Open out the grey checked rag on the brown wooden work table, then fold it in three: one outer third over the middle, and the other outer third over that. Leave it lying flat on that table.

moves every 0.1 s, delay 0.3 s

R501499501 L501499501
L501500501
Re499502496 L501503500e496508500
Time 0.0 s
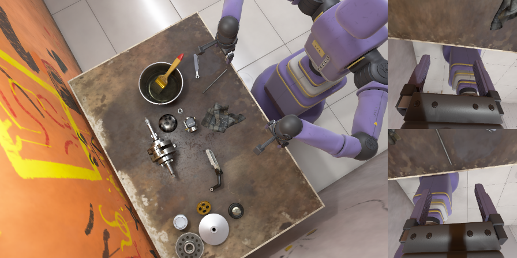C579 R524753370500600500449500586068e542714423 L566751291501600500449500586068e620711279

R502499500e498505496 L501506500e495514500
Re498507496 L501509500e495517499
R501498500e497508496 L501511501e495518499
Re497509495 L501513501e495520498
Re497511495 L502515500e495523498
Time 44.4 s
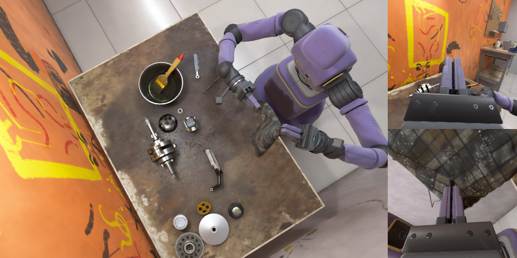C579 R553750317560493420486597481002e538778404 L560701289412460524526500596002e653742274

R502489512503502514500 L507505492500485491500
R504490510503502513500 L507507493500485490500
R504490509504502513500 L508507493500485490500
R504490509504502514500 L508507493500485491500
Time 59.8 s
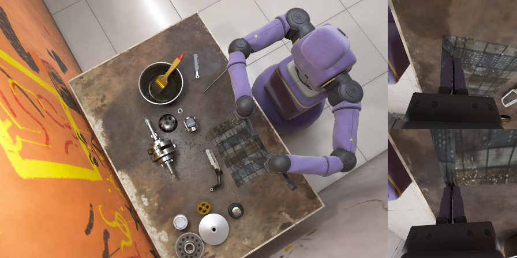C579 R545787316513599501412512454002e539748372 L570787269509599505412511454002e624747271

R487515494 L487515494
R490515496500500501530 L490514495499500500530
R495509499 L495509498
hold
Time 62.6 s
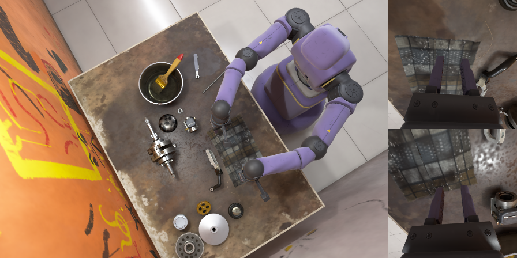C579 R522786303506598479405499468023e546747363 L547786256504599485406499465024e600745282

R490498495488512497500e496504507 L489498497489510496500
R491499495489511497500 L491499497489509496500
R495499499493507498500 L496499499493505498500
hold
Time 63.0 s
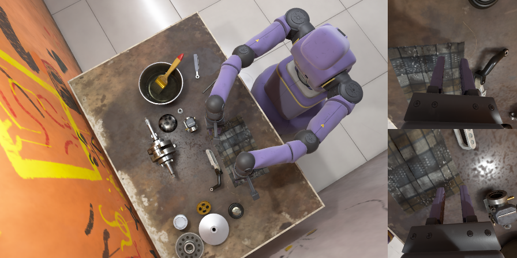C579 R516785299504591459401499489023e542749368 L540785253506594466402500482024e591744289

hold
hold
R504508502502501501500 L503508502500501501500
R505517502503501501500 L502516500
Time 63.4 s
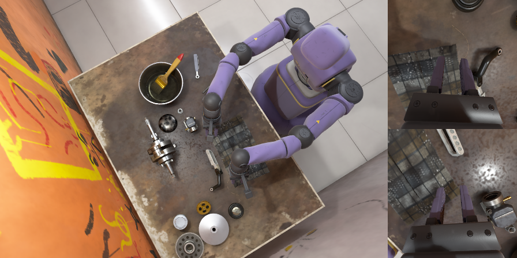C579 R514785298503588453400501495023e541750369 L538785253506591460401501486024e589744291

R505519501504501501500 L502519500
R504518502504501500500 L502518501499501501500
R504517503 L503517501
R503515503501500501500 L503515502
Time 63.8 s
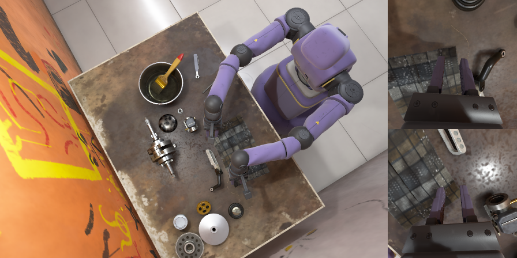C579 R515790298502590456400500496023e541751369 L538790252505592460401500487024e589746290

R502509503 L503508503
R503502503500500500497 L504502503500500500497
R504501503 L505502502
R505501503 L505502503
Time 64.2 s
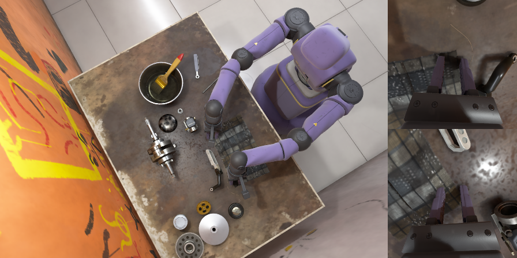C579 R515797298501591459400500497023e543755366 L538797251504591459401499488024e590750290

R505501502 L506502502500500500497
R505501502 L506502502
R505501502 L506502502501500500497
R505501503500500500497 L506502502
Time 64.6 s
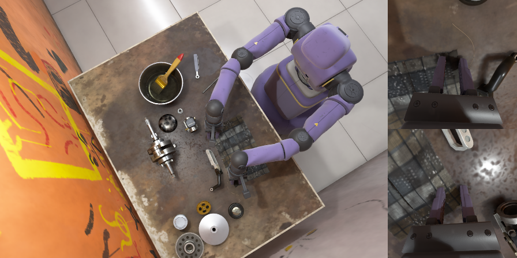C579 R516797298501591459400500497023e543755367 L539797252504591459401499488017e590750289

L505502502500500500497
R503501502500500500497
L503502501501500500497
R502501502500500500497
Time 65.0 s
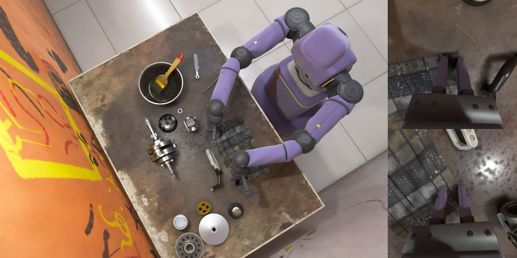C579 R517797298501591459400500497017e542755368 L540797252504591459401499488011e592750287

L502502502500500500497
R501501501500500500497
hold
R501501502500500500497 L502502501
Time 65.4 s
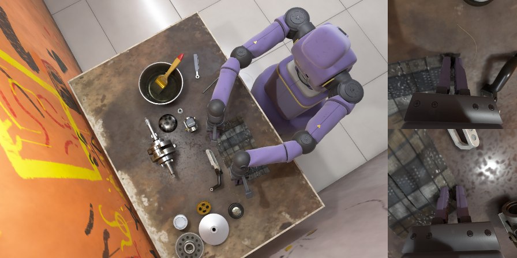C579 R517797298501591459400500497011e542756368 L540797252504591459401499488002e593750287

hold
hold
hold
hold
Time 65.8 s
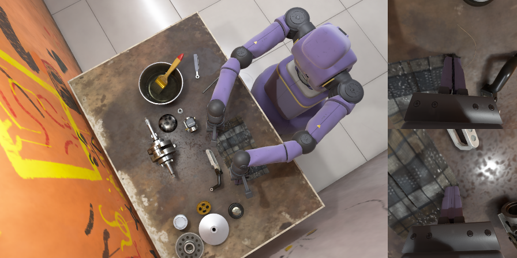C579 R517797298501591459400500497000e542755368 L540797252504591459401499488002e593750287

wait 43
R501498502500500501506
R501494503501500500510
R500492504502503500500
R499492504504506500508
R498493505505507500500
R498494507505507500508
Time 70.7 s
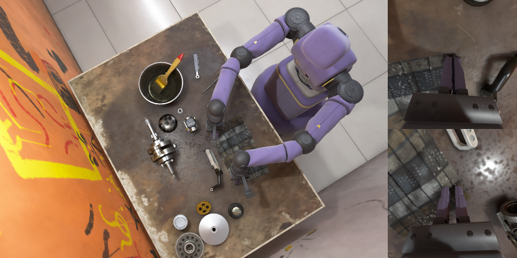C579 R517796298501591460400500497010e542755368 L540797252504591459401499488002e593750287

R498495507505507500500
R499495506505507500500
R500496505
R501498504501501500500
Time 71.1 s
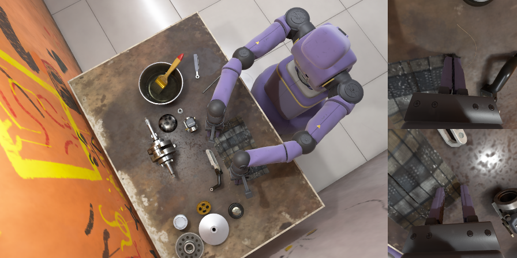C579 R515794300498594466400500507026e543752366 L540797252504591459401499488002e593750287

hold
hold
hold
hold
